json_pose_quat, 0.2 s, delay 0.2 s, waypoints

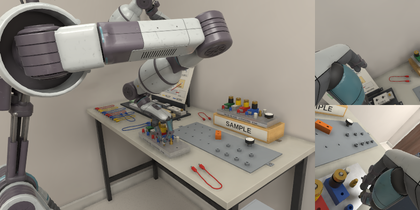R 481 -96 923, -3 -7 -100, 36 -93 6, 5, tips 21 45 153, 34 69 155, 9 72 154. L 752 159 1325, 0 0 -100, -100 0 0, 119, tips 22 14 152, 30 -130 154, 6 -130 154. Camera -125 -869 1372, 58 76 -29, 78 -62 -7
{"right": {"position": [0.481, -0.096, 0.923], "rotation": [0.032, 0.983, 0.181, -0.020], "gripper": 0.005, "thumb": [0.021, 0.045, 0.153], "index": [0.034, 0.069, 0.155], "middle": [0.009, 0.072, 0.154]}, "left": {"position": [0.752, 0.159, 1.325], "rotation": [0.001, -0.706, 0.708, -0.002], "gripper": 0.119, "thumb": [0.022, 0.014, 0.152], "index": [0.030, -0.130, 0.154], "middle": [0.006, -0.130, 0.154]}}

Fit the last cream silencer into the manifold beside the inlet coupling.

{"right": {"position": [0.481, -0.095, 0.920], "rotation": [0.033, 0.982, 0.183, -0.021], "gripper": 0.000, "thumb": [0.023, 0.053, 0.151], "index": [0.033, 0.065, 0.153], "middle": [0.009, 0.068, 0.153]}, "left": {"position": [0.752, 0.159, 1.326], "rotation": [0.006, -0.706, 0.708, -0.006]}}
